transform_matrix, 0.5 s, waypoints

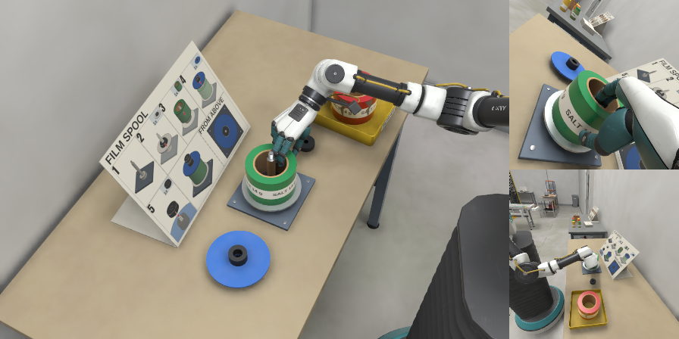R 509 -329 103, 21 26 -94, 53 78 34, 36, tips 17 20 124, 21 73 126, 7 70 125, -10 42 58, -22 41 52. Base. Camera 424 576 1251, 11 -60 -80, -99 -14 -3
matrix: -0.823 0.526 0.213 0.509 0.567 0.780 0.265 -0.329 -0.027 0.339 -0.940 0.103; gripper: 0.036; thumb: 0.017 0.020 0.124; index: 0.021 0.073 0.126; middle: 0.007 0.070 0.125; ring: -0.010 0.042 0.058; little: -0.022 0.041 0.052
base: 0.000 0.000 0.000

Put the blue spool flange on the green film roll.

matrix: -0.826 0.524 0.206 0.517 0.563 0.780 0.272 -0.308 -0.018 0.341 -0.940 0.183; gripper: 0.046; thumb: 0.016 0.017 0.125; index: 0.023 0.076 0.125; middle: 0.006 0.079 0.125; ring: -0.010 0.041 0.063; little: -0.021 0.038 0.058
